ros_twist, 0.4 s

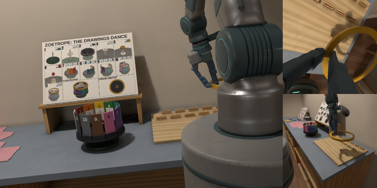R 532 -15 927, 2 -26 -97, 8 -96 26, 15. Base. Camera -696 223 1213, 97 4 -23, 1 -99 -11

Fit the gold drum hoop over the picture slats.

twist: {linear: {x: -0.014, y: 0.176, z: 0.000}, angular: {x: 0.00, y: 0.00, z: 0.00}}
gripper: {position: 0.010}
cmd_vel: {linear: {x: 0.000, y: 0.000}, angular: {z: 0.000}}
